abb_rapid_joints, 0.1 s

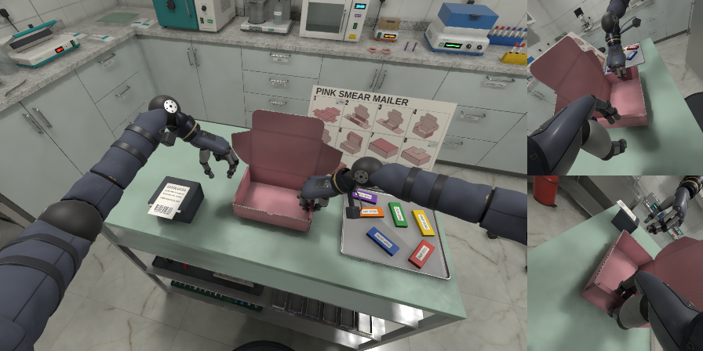R joints 63 46 -88 93 88 -40 -36, 522 -142 911, 7 -3 -100, 28 96 -1, 3, tips 14 37 123, 20 55 124, 1 55 123, -10 43 56, -22 41 50. L joints 55 23 -41 63 83 -89 -53, 582 127 1002, -19 -4 -98, -14 99 -1, 36, tips 14 -21 125, 24 -72 126, 6 -72 125, -10 -41 65, -21 -39 59. Torso joints 807. Base. Head 0 49. Camera 123 0 1515, 66 0 -75, 0 -100 0
T_ROB_R: MoveAbsJ [63.3,46.4,-87.9,92.7,87.7,-40.1,-36.2], vmax, fine, tool0;
T_ROB_R: g_MoveTo 3.0;
T_ROB_R: Set_thumb [13.5,36.9,123.3];
T_ROB_R: Set_index [19.7,54.6,123.5];
T_ROB_R: Set_middle [0.8,55.3,123.1];
T_ROB_R: Set_ring [-10.0,42.8,55.9];
T_ROB_R: Set_little [-22.4,41.4,50.5];
T_ROB_L: MoveAbsJ [55.2,22.7,-40.9,63.1,83.5,-89.0,-53.2], vmax, fine, tool0;
T_ROB_L: g_MoveTo 35.8;
T_ROB_L: Set_thumb [14.5,-21.3,124.7];
T_ROB_L: Set_index [23.5,-72.1,125.8];
T_ROB_L: Set_middle [6.3,-72.0,125.3];
T_ROB_L: Set_ring [-9.9,-40.7,65.5];
T_ROB_L: Set_little [-21.1,-38.6,59.3];
Set_torso [806.5];
Set_base [0.0,0.0,0.0];
Set_head [0.1,48.9];

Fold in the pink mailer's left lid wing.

T_ROB_R: MoveAbsJ [62.4,45.6,-88.2,90.7,88.3,-39.8,-37.4], vmax, fine, tool0;
T_ROB_R: g_MoveTo 0.1;
T_ROB_R: Set_thumb [21.0,75.2,102.4];
T_ROB_R: Set_index [19.7,38.9,116.6];
T_ROB_R: Set_middle [5.4,39.5,114.9];
T_ROB_R: Set_ring [-10.1,42.8,55.9];
T_ROB_R: Set_little [-22.1,41.4,50.5];
T_ROB_L: MoveAbsJ [55.9,22.6,-39.2,58.4,84.2,-88.2,-48.7], vmax, fine, tool0;
T_ROB_L: Set_thumb [14.6,-21.3,124.7];
T_ROB_L: Set_middle [6.3,-71.8,124.9];
T_ROB_L: Set_ring [-10.0,-40.3,65.6];
T_ROB_L: Set_little [-21.1,-39.0,58.8];
Set_head [0.2,48.8];
